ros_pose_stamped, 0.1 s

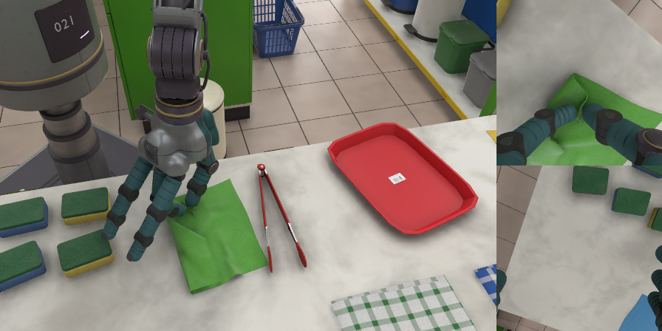R 522 -663 276, 0 0 -100, 34 94 0, 202, tips 0 -119 232, 37 116 235, 0 116 235, -37 116 235. L 660 -200 33, -1 -8 -100, 14 99 -8, 7, tips 0 19 232, 37 -164 206, 0 -16 235, -37 -163 208. Camera 1102 -658 797, -37 58 -72, 85 53 0
right_pose: {position: {x: 0.5225, y: -0.6633, z: 0.2760}, orientation: {x: 0.172, y: 0.985, z: 0.001, w: 0.000}}
right_gripper: {position: 0.2017}
right_thumb: {thumb_x: 0.0000, thumb_y: -0.1191, thumb_z: 0.2320}
right_index: {index_x: 0.0368, index_y: 0.1164, index_z: 0.2347}
right_middle: {middle_x: 0.0000, middle_y: 0.1164, middle_z: 0.2347}
right_ring: {ring_x: -0.0368, ring_y: 0.1164, ring_z: 0.2347}
left_pose: {position: {x: 0.6605, y: -0.1999, z: 0.0329}, orientation: {x: -0.071, y: -0.997, z: 0.039, w: 0.002}}
left_gripper: {position: 0.0068}
left_thumb: {thumb_x: 0.0000, thumb_y: 0.0192, thumb_z: 0.2320}
left_index: {index_x: 0.0368, index_y: -0.1642, index_z: 0.2063}
left_middle: {middle_x: 0.0000, middle_y: -0.0159, middle_z: 0.2346}
left_ring: {ring_x: -0.0368, ring_y: -0.1633, ring_z: 0.2076}

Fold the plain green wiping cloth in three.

right_thumb: {thumb_x: 0.0000, thumb_y: -0.1190, thumb_z: 0.2321}
right_index: {index_x: 0.0368, index_y: 0.1163, index_z: 0.2347}
right_middle: {middle_x: 0.0000, middle_y: 0.1163, middle_z: 0.2347}
right_ring: {ring_x: -0.0368, ring_y: 0.1163, ring_z: 0.2347}
left_pose: {position: {x: 0.6609, y: -0.1981, z: 0.0329}, orientation: {x: -0.071, y: -0.997, z: 0.039, w: 0.002}}
left_gripper: {position: 0.0000}
left_thumb: {thumb_x: 0.0000, thumb_y: 0.0142, thumb_z: 0.2320}
left_index: {index_x: 0.0369, index_y: -0.1637, index_z: 0.2069}
left_middle: {middle_x: 0.0000, middle_y: -0.0110, middle_z: 0.2346}
left_ring: {ring_x: -0.0369, ring_y: -0.1646, ring_z: 0.2066}
